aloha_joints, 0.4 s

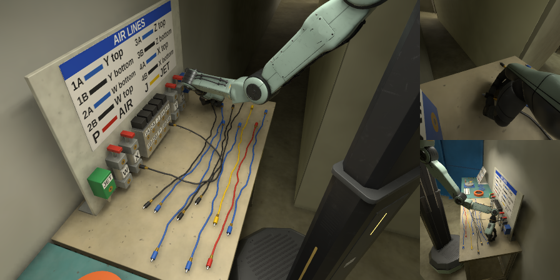R joints -20 27 53 -41 -85 135, 682 56 16, 39 -5 -92, -19 -98 -3, 0, tips 22 42 128, 25 68 130, 8 54 75, -14 52 67. Torso joints 794. Base. Camera -316 602 762, 66 -36 -66, -48 -88 0
[-0.352, 0.480, 0.931, -0.720, -1.481, 2.351, 0.00, 0.022, 0.042, 0.128, 0.025, 0.068, 0.130, 0.008, 0.054, 0.075, -0.014, 0.052, 0.067, 0.794, 0.000, 0.000, 0.000]

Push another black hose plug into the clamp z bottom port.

[-0.379, 0.355, 1.292, -0.726, -1.574, 2.034, 0.00, 0.025, 0.058, 0.119, 0.028, 0.053, 0.121, 0.008, 0.054, 0.075, -0.014, 0.052, 0.067, 0.794, 0.000, 0.000, 0.000]
